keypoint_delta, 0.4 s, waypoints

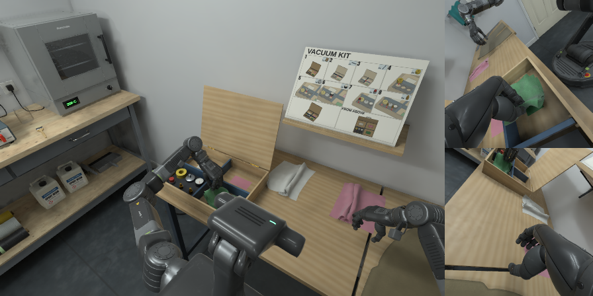R 457 780 502, 1 100 0, -56 1 83, 47, tips 15 16 124, 21 78 126, 4 78 125, -13 79 122, -27 81 109. L -88 813 777, 0 100 0, -81 0 59, 0, tips 14 -36 125, 20 -50 125, 4 -50 126, -13 -47 122, -27 -49 109. Base. Camera 903, -3 60 80, 100 6 0

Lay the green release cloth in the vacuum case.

R500500500500500500500500500t500500500i500500500m500500500r500500500l500500500 L494521504501500501501500501t503472489i500513495m500508495r500500500l500500500 B500500500
